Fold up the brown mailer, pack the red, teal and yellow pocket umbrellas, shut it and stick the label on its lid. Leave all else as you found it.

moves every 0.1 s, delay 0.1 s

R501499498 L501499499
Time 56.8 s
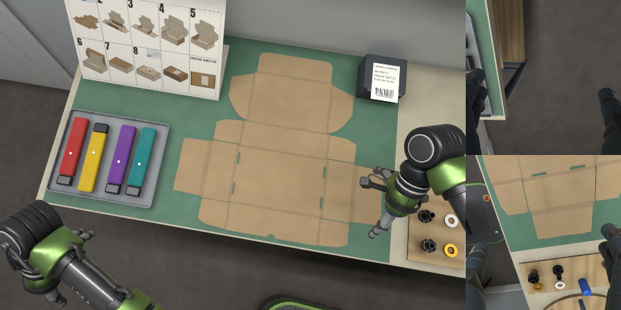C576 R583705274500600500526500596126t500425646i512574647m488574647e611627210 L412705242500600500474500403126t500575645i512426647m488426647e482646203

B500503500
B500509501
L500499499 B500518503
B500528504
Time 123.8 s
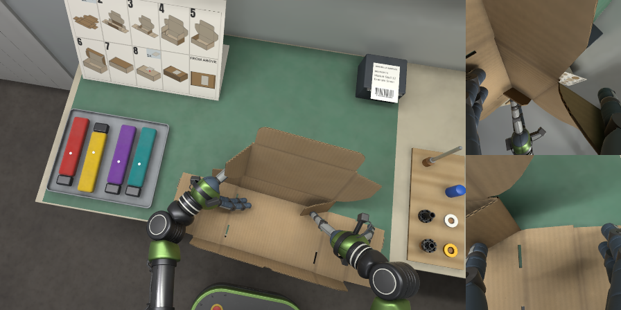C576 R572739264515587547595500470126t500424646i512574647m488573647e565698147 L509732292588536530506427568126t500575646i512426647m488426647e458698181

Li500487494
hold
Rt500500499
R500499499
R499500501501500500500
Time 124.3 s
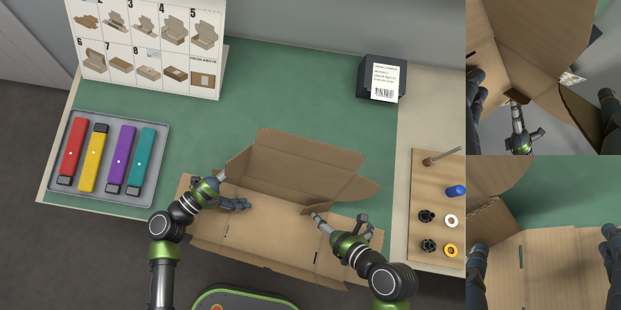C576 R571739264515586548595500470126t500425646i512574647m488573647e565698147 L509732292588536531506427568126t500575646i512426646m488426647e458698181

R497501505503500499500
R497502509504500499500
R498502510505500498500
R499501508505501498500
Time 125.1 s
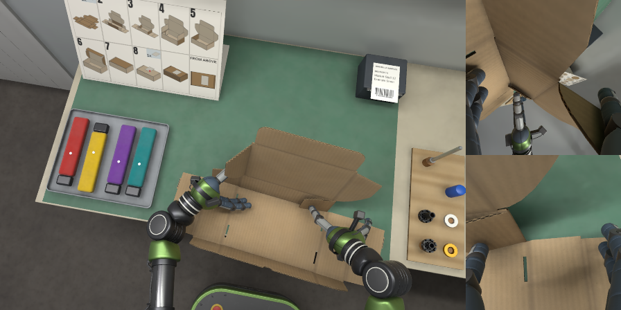C576 R571740268517583553595500469126t500425645i512574647m488573647e565698148 L509732292588536531506427568126t500575646i512426646m488426647e458698181

hold
Li500487494
Lt500501500
R500499499t500500501
R501498494498500501500
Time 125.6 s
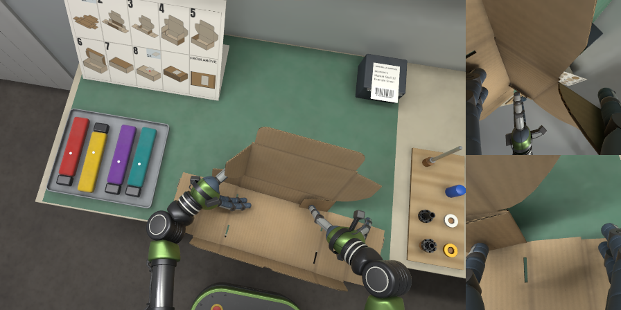C576 R571740268517583554595500469126t500425645i512574647m488573647e565698148 L509731292588536530506427568126t500576645i512426648m488426647e458698181

R504496488496500502500 Lt500499500
R508495481493500502500 Li500487493
R513494476491500503500
R521491475490500503500
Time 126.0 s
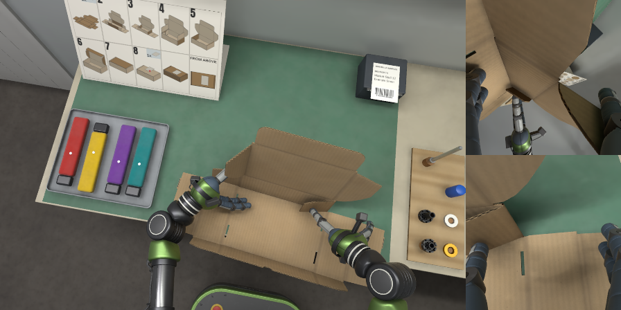C576 R572739265516585550595500470126t500425646i512574647m488573647e565698147 L509732292588536530506427568126t500575645i512426647m488426647e458698181

R528487476490500503500
R534484481491500502500t500500499 Li500486493
R535482484493500502500
R530480481495500501500
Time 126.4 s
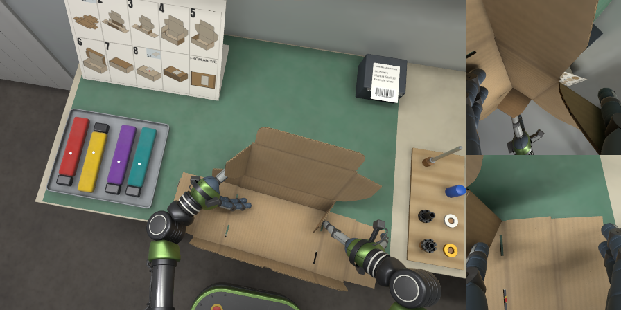C576 R580736257513590541595500470126t500425646i512574647m488573647e564698147 L509732292588536530506427568126t500575645i512426647m488426647e458698181

R522478475496500501500
R512477473
R503477474
R498480479
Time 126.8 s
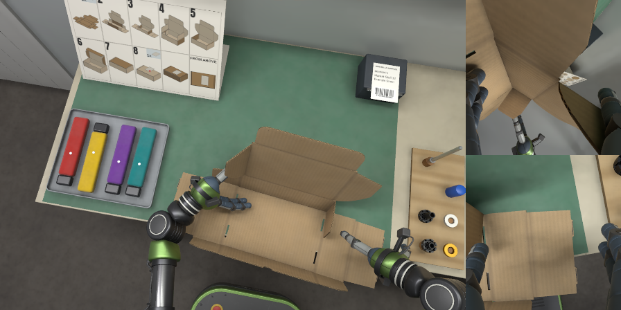C576 R588729249511592537595501470126t500425645i512574647m488573647e563698148 L509732292588536530506427568126t500575645i512426647m488426647e458698181

R496483483
R497489489
hold
hold
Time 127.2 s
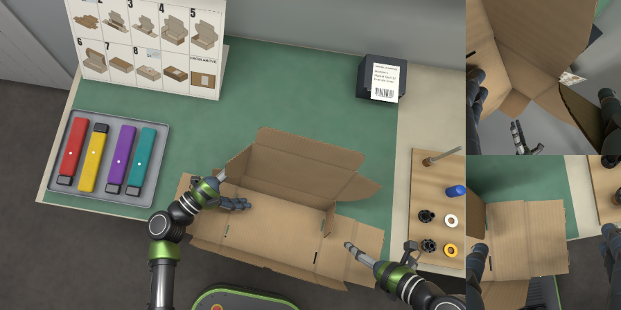C576 R587723243511593536595500470126t500425645i512574647m488573647e561697145 L509732292588536531506427568126t500575645i512426647m488426647e458698181

hold
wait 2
L500502501 B498500500
L500502503 B496500500
L501502505 B494500500
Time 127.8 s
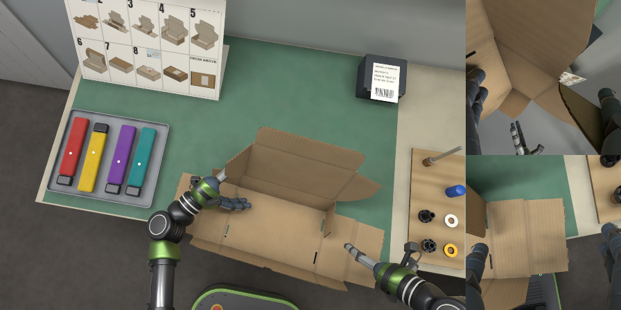C576 R587722243511593536595500470126t500425645i512574647m488573647e561697144 L509732292588536530506427568126t500575645i512426647m488426647e458698180

R500499499 L501502506 B493500500
L502503508 B491500500
L502503510t500500501 B489500500
L502503513 B488500500
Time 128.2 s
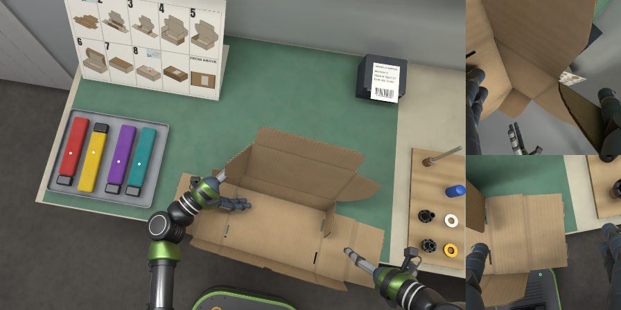C576 R587722240511593536595500470126t500425645i512574647m488573647e560697141 L509731292588536531506427568126t500575645i512426646m488426647e458698180

L503502514 B487500500
L503503516t500499500 B486500500
L503503517 B484500499
L503503517t500499500 B484500499
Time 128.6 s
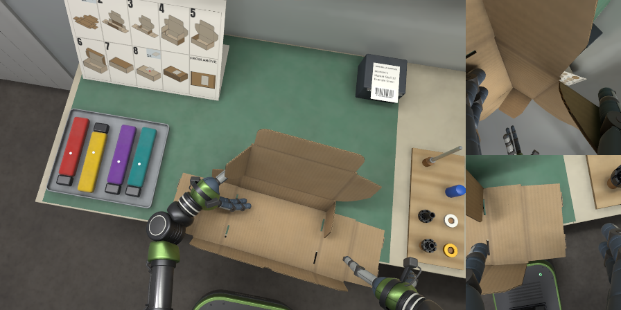C576 R586722234511593536595500470126t500425645i512574647m488573647e559697136 L509731291588536531506427568126t500576646i512426646m488426647e457698180

L504502518 B484500500
L504502518 B484500500
L504502519t500499499 B483500500
L504503519 B483500500
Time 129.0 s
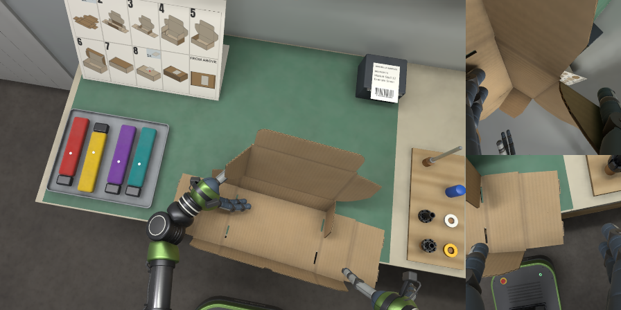C576 R584722227511593536595500470126t500425645i512574647m488573647e557697129 L509731291588536530506427568126t500575646i512426646m488426647e456697181

L504503518t500500499 B484500500
L504503517t500501500 B485500499
L504503516 B486500499
L504503515t500501500 B487500500
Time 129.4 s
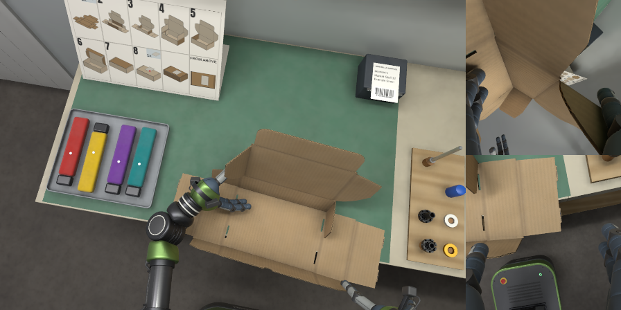C576 R583722221511593536595500470126t500425645i512574647m488573647e556697122 L509731291588536530506427568126t500574645i512426646m488426647e455695181

L504503514501500501500i500487494 B488500500
L503503512 B490500500
L503503510 B491500500
L502503508 B493500500
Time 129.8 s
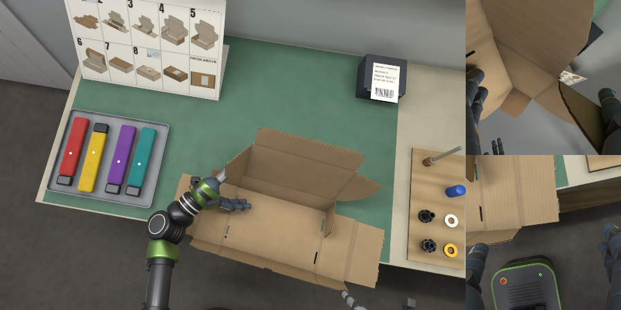C576 R582722216511593536595500470126t500425645i512574647m488573647e555697117 L509731291588536530507427568126t500575645i512425646m488426647e454693182

L502503506 B495500500
Lt500500501i500489495 B497500500
hold
Li500490495
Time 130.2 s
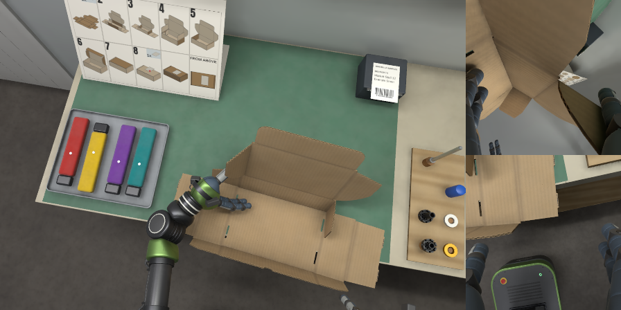C576 R581722213511593536595500470126t500425645i512574647m488573647e554697115 L509731292588536530507427568126t500575645i512424646m488426647e454692183

hold
Li500491495
hold
Lt500498500i500492496
hold
Li500493497
hold
